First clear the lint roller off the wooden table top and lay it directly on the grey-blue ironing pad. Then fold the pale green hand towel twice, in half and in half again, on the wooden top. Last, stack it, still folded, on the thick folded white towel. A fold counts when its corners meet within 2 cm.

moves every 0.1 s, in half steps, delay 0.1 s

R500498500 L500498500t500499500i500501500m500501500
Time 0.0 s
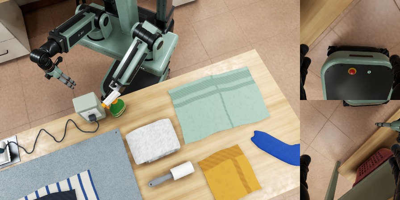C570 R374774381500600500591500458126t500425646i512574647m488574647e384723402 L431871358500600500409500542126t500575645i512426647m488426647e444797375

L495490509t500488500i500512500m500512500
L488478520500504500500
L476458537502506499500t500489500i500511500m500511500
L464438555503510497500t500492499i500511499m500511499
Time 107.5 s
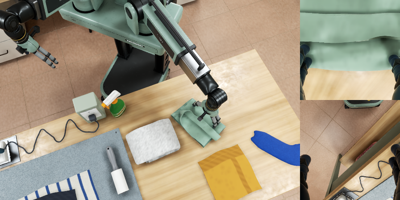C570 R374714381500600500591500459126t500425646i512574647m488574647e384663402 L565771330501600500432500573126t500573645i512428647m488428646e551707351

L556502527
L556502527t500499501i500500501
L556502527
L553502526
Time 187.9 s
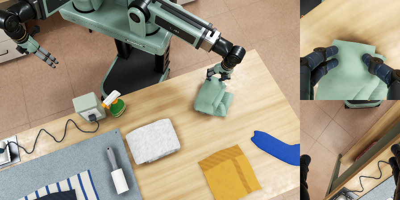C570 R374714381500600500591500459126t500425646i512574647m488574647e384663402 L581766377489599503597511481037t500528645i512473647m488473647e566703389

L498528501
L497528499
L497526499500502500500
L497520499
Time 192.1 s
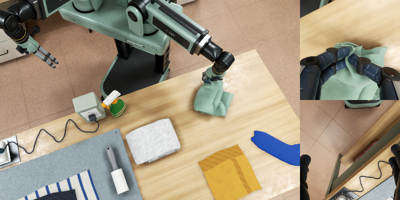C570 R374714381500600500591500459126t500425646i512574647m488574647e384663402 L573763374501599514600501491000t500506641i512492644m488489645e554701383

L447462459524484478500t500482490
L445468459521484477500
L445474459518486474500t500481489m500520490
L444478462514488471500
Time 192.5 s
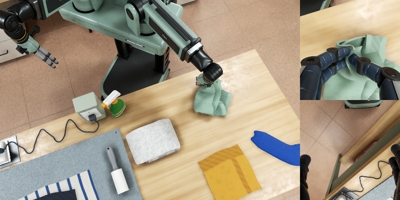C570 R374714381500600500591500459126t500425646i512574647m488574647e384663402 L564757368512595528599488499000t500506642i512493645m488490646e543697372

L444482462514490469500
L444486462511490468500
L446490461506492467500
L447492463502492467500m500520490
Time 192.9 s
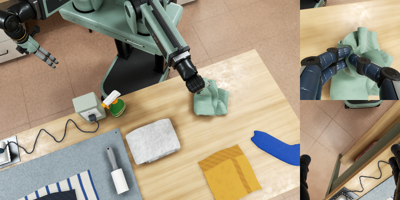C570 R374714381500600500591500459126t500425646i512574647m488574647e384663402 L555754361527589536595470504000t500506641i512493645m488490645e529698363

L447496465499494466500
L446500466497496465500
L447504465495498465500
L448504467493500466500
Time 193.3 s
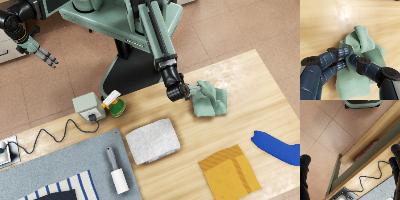C570 R374714381500600500591500459126t500425646i512574647m488574647e384663402 L546753355544582537587451507000t500506642i512493645m488490645e515700357

L451508468489502468500
L452512470487504467500
L452516470485506467500
L454522471484506470500
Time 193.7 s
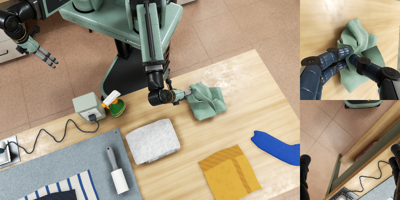C570 R374714381500600500591500459126t500425646i512574647m488574647e384663402 L538755349560573532575435510000t500506642i512493645m488490645e501705355

L451536468482510481500
L450550466482514492500
L457554474485514500500
L472548483488510503500
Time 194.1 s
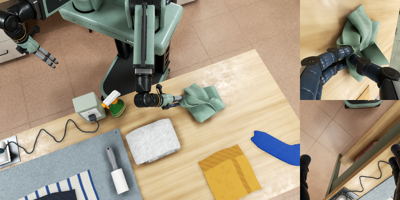C570 R374714381500600500591500459126t500425646i512574647m488574647e384663402 L530761344570569520568428512000t500506642i512493644m488491645e490712355

L486530493493506503500
hold
hold
L498500501
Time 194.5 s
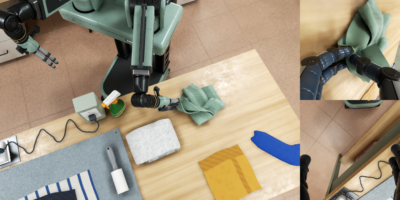C570 R374714381500600500591500459126t500425646i512574647m488574647e384663402 L528766342570570515569429513000t500506642i512493644m488491645e487716357

hold
hold
hold
L492504501
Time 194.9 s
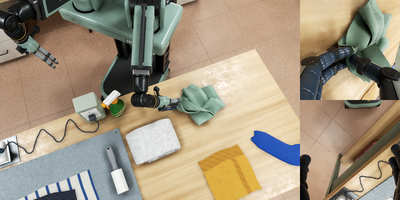C570 R374714381500600500591500459126t500425646i512574647m488574647e384663402 L528766342569571515569429513000t500506642i512493644m488491645e487716357

L486510501
L479514502
L478514500
L485510500t500488494i500510495m500512494
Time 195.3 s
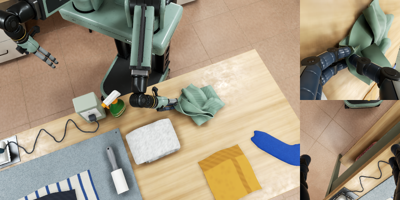C570 R374714381500600500591500459126t500425646i512574647m488574647e384663402 L525768342569570515569429513000t500506642i512493644m488491645e486718357

Lt500504501i500496500m500499499
Lt500514504i500487502m500490501
Lt500517504i500486502m500488501
Lt500516504i500487502m500488502
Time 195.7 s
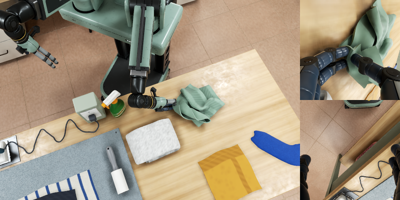C570 R374714381500600500591500459126t500425646i512574647m488574647e384663402 L524769342569570515569429513009t500513644i512487645m488486646e484719357

Lt500507501i500494501m500494501
Lt500501500i500498500m500499500
L497496499t500501499i500498500m500499500
L490484497
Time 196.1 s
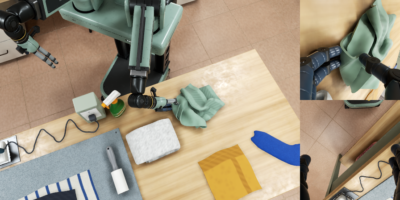C570 R374714381500600500591500459126t500425646i512574647m488574647e384663402 L524769342569571515569429513027t500523646i512478647m488478647e484719357

L479472495t500501500
L472458494
L469450493500498500500
L477448490498492505500
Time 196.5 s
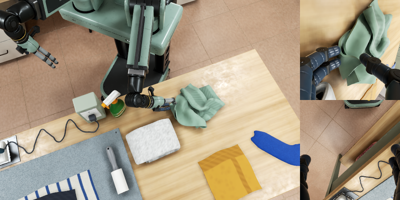C570 R374714381500600500591500459126t500425646i512574647m488574647e384663402 L521765341569571515569429513030t500524646i512477647m488478647e482716356

L485448489493482509500
L497446486489474515500
L504444483488468518500
L510442481487464520500
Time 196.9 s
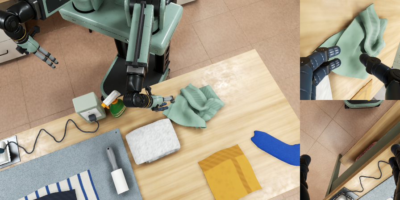C570 R374714381500600500591500459126t500425646i512574647m488574647e384663402 L518756339563575518572434523030t500524646i512477647m488478647e482707353

L512442480485462521500
L519444482485462521500
L527448481485464521500
L535454480485464521500
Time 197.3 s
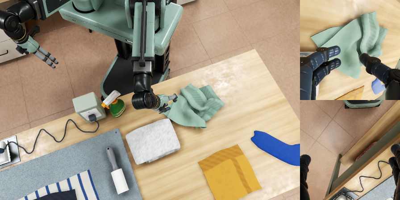C570 R374714381500600500591500459126t500425646i512574647m488574647e384663402 L520746336548584524572447544030t500524646i512477647m488478647e490696348

L542458477485462521500
L546460475485462521500
L547460477485464521500
L545462478487466520500
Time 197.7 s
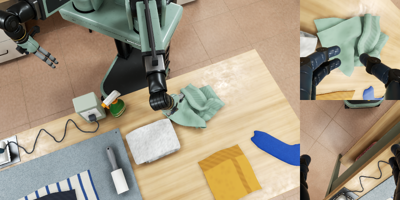C570 R374714381500600500591500459126t500425646i512574647m488574647e384663402 L527740333531592525566461564030t500524646i512477647m488478647e503687343

L540466482488470518500
L533472485491474514500
L523480489493482509500
L512488493496490506500
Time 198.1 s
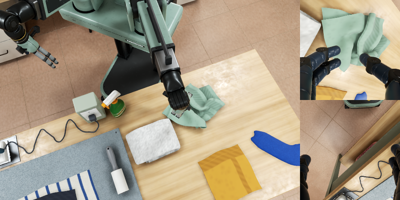C570 R374714381500600500591500459126t500425646i512574647m488574647e384663402 L533734329517596522557472577030t500524646i512477647m488478647e515680340

hold
hold
hold
R510494487498506501500t500511500i500488500m500488500 L510502509496504501500
R522490474496512501500t500512500 L525508520493508505500
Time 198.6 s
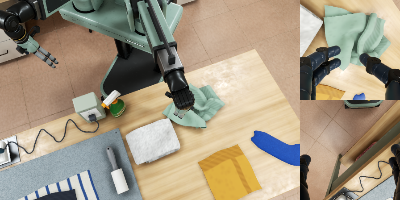C570 R374714381500600500591500459126t500425646i512574647m488574647e384663402 L534733329515597522555474579030t500524646i512477647m488478647e519678340

R540482454495524504500t500511500i500489500m500489500 L547516537490514508500
R553476438493532505500t500508499i500490499m500490499 L564524552488520513500
R564470423491538506500t500507500i500489500m500489500 L579530564482526516500
R572468416490542506500t500506500i500489500m500489500 L589532573481530518500
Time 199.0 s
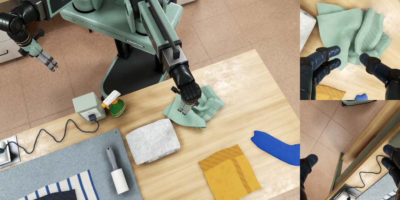C570 R380712374498600498586501448105t500438646i512560647m488560647e389661397 L541736334512598516562480576030t500524646i512477647m488478647e525680347

R581470416490544506500t500506500i500489500m500489500 L588536577479532517500
R589472420491544506500t500507500i500489500m500489500 L583542579481532518500
R598476427494544502500t500508500i500489500m500489500 L573552581489534515500
R607480434497546499500t500508500i500488500m500488500 L562560581498536512500
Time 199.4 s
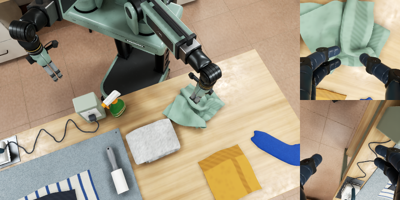C570 R393707360493600494570501428084t500446646i512547647m488547647e401656386 L555743346502600503576496565030t500524646i512477647m488478647e540684365

R617486441500546496500t500509500i500488500m500488500 L548564578505536507500
R623492447502544493500t500509500i500488500m500488500 L537560571506534504500
R625494453501542491500t500509500i500488500m500488500 L526548556506526504500
R627496456501542491500t500510500i500493500m500493500 L519534542505518502500
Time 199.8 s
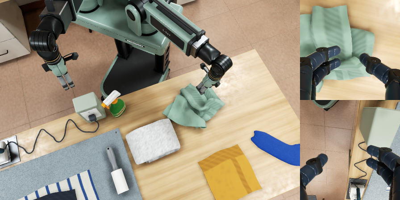C570 R413704349492600496548500412060t500456646i512533647m488533647e417653375 L565753360496600503588502548030t500524646i512477647m488478647e549693376

R628496458503544490500t500512500i500494500m500494500 L510520524503510501500
R628496458503544490500t500512500i500496500m500496500 L503508512502506499500
R628498460503544490500t500506500i500498500m500498500
R628502465501542491500t500507498i500492498m500492498
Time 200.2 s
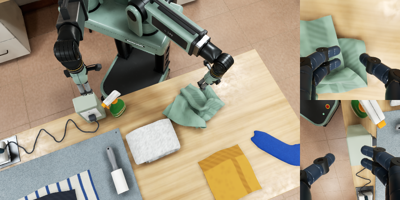C570 R435704342496600499524500403039t500468646i512525647m488525647e433652366 L567758365495600505592502540030t500524646i512477647m488478647e552696379

R628508471502544493500t500505500i500499500m500499500
R629510477500544496500t500508498i500495499m500495499
R628514482499546498500t500502501i500502501m500502501
R628518486499546498500
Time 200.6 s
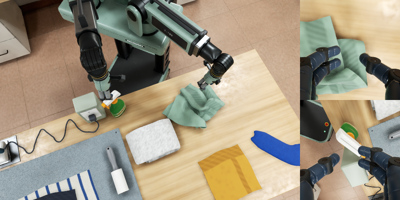C570 R458705336499600500499500400028t500475645i512521646m488521646e451652359 L567758365496600506592502540030t500524646i512477647m488478647e551697379

R627522489499546498500
R627524491499548498500
R623532495499548498500i500501500m500501500
R617542497499546498500
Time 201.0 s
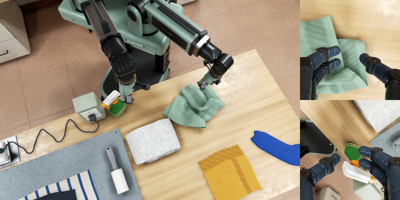C570 R480708334499600500471500404029t500476646i512522647m488522647e470655355 L567758365496600506592502540030t500524646i512477647m488478647e551696379

R606560501499542498500
R594578504499536498500
R579596510499530498500
R568610514499528498500
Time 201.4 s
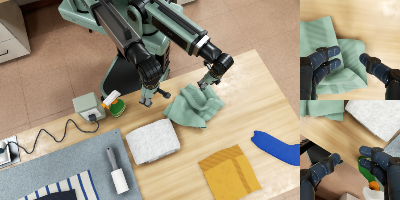C570 R499718334500600500448500415030t500476646i512523647m488523647e486662354 L567758365496600506592502540030t500524646i512477647m488478647e551696379

R560618515500526500500
R553620516500524500500
R549614515500522500500
R544604515499520498500
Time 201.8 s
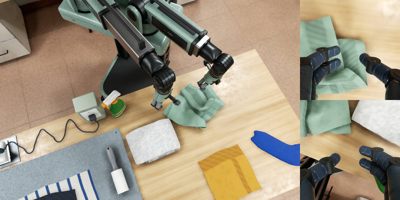C570 R511738336499600501435500424030t500476646i512523647m488523647e496679356 L567758365496600506592502540030t500524646i512477647m488478647e551696379

R535582512499518498500
R524558508499514498500
R512532504
hold
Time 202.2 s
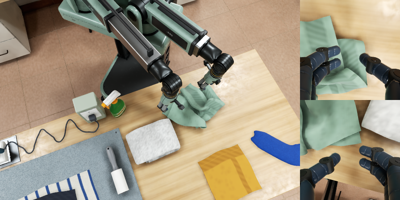C570 R518754338500600501427500432030t500476646i512523647m488523647e502693358 L567758365496600506592502540030t500524646i512477647m488478647e551696379

hold
hold
R498498501
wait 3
R496496500
hold
hold
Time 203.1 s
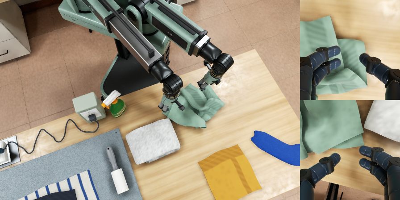C570 R519755339500600500426500433030t500476646i512523647m488523647e503694358 L567758365496600506592502540030t500524646i512477647m488478647e551696379

hold
L500508500500496500500t500499500i500501500m500501500
L501520502499490503500
L504536505499486503500
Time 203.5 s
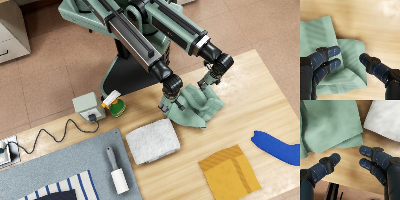C570 R519755338500600500426500433030t500476646i512523647m488523647e503694358 L568759365495600506591502541029t500524646i512477647m488478647e552697379

L505544507499482503500i500501500
L502548506499486503500
L499546503
L498542501
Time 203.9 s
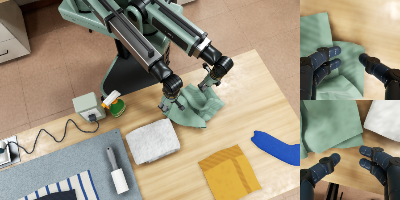C570 R519755338500600500426500433030t500476646i512523647m488523647e503694358 L568767366493600504587504549028t500523646i512478647m488478647e554702380

L498534501
L498522501
hold
hold
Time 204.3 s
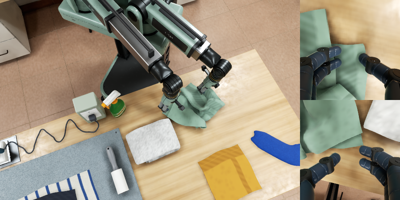C570 R519755339500600500426500433030t500476646i512523647m488523647e503694358 L568773366493600504587504549027t500523645i512478647m488479647e554707380

L498500501m500499500
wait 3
L498502501500500500500t500501500i500499500m500499500
hold
L498504501
L498502501499500503500t500497499i500502500m500502500
L498502501t500489497i500508498m500508498
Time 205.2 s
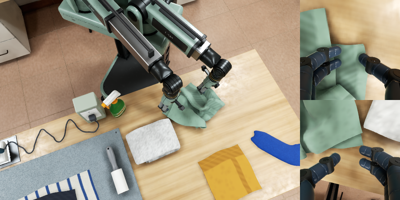C570 R519755339500600500426500433030t500476646i512523647m488523647e503694358 L568773366493600504587505549027t500523645i512478646m488478646e554708380

L498504501t500480492i500516495m500515495
L498504501499500503500t500474487i500521492m500521492
Lt500477489i500520493m500519493
L497500499499500503500t500483492i500515495m500515495
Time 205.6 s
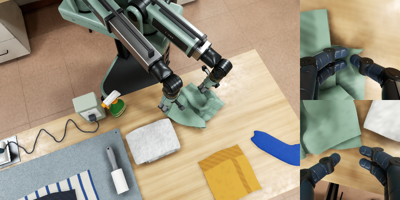C570 R519755339500600500426500433030t500476646i512523647m488523647e503694358 L569773366491600503587507549001t500507639i512490643m488489643e555708381

L498502501
Lt500485492i500514494m500515494
L498504501t500484492i500515494m500516494
L498504501500500500500m500516493
hold
Lt500483490i500515493m500517492
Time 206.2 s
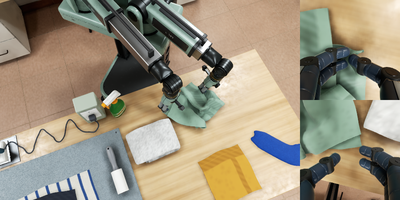C570 R518755339500600500426500433030t500476646i512523647m488523647e503694358 L568773366490599502587508549000t500506641i512492644m488490644e556708381

Lt500482490
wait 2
R498512501498494501500t500504499i500497499m500497499 L491498495i500516493
R496526501498488501500t500507498i500495499m500495499 L487490490
R495546504498482501500t500503499i500498499m500498499 L482484486
R494556502498478501500t500499500i500500501m500500501 L482482486m500517493
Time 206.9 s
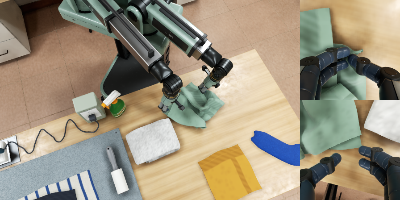C570 R518757339500600500428500431025t500478645i512521646m488521646e503696358 L568773366490599502587508549000t500505641i512493644m488491644e555708380

R494560502498480501500i500501501m500501501 Lt500484491
R496558501498484501500t500498501 L491492495t500485491i500509495m500518492
R496550501 Lt500486492i500509496m500519491
R496542501
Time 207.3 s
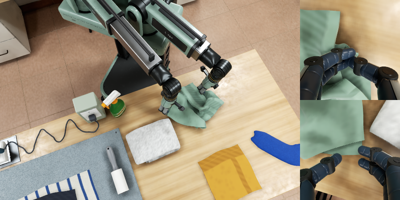C570 R518767339499600499436499423026t500478645i512521647m488521647e503704359 L566771364490599502587508549000t500500639i512500641m488492645e553706379

R498526501 Lt500486492m500516492
Li500510495
Lt500485491i500511495m500515493
hold
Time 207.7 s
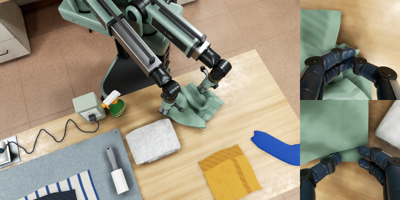C570 R518773339499600498438498422026t500478646i512521647m488521647e503709360 L566771364490599502587508549000t500500640i512500642m488497643e553706379

Lt500484490
Li500512494m500515493
R497502499i500500499 Lt500483489m500515492
R497504499
R497508499 Li500512493m500515492
hold
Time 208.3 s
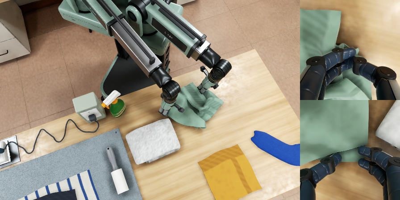C570 R518773339499600498438498422026t500478646i512521646m488521647e503709360 L566771364490599502587508549000t500500641i512501642m488498644e553706379

R498506501i500501500m500500499 Lt500482489
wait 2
Rm500501500 Li500513493m500516492
Ri500500501
Lt500482488
R497506499502500499500t500499500
R497508499506500498500m500501501 Lm500516491
R495510498510500494500t500498500i500501500 Li500514492
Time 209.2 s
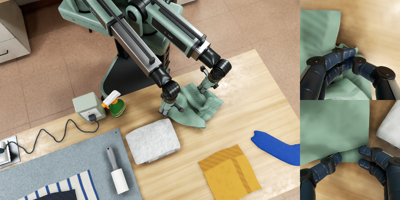C570 R518773339500600499438499422025t500478645i512521647m488521646e502710359 L566771364490599502587508549000t500499641i512501643m488499644e553706379

hold
R497510499507500495500m500502501
hold
R499510503m500502501
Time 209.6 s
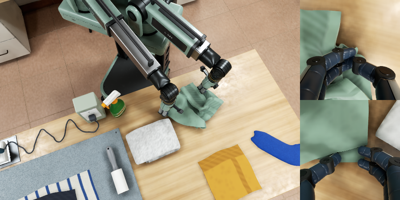C570 R518774339502600502438503422026t500477645i512521646m488520646e501710357 L566771364490599502587508549000t500499641i512501643m488499644e553706379

R500510504t500505499i500498500m500497500
R502508506t500510497i500494499m500493498
R503510507504500499500t500514495i500491497m500490497
R503508507i500491498m500491498
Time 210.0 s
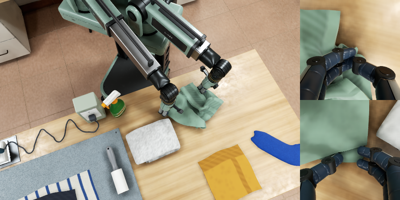C570 R518774339503600503438504422018t500483644i512518645m488517645e501710357 L566771364490599502587508549000t500499641i512501643m488499644e553706379

R503508507505500496500t500508498i500492499m500493499
R503508507
Rt500505499i500493499m500496499
Rt500505499i500493499m500496499
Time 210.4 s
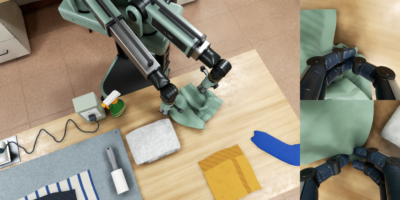C570 R519774340504600504438506422003t500491641i512513644m488510644e501710357 L566771364490599502587508549000t500499641i512501643m488499644e553706379

Rm500496499
Rt500503500i500496500m500496500
Rt500504499m500496499
Ri500496499m500495499
Rt500505498i500495499
Rm500495499
R499500503 L499492498t500485490i500511494m500513493
R499488503 L499480498t500498497i500499499m500501498
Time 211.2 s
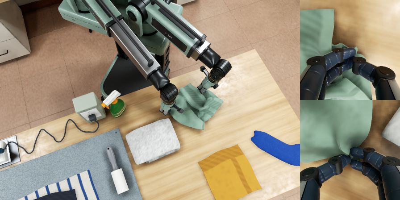C570 R519774340504600505438506422000t500493641i512509644m488507644e501710357 L566771364490599502587508549000t500499641i512501643m488499644e553706379

R501476502i500495499 L502472499t500514503i500486503m500487502
R500464500m500495499 L504468500t500530504i500471503m500474503
R499456498502500499500t500505498i500494498 L511466500t500534505m500471504
R501452497504500499500t500506498 L515466500t500524503
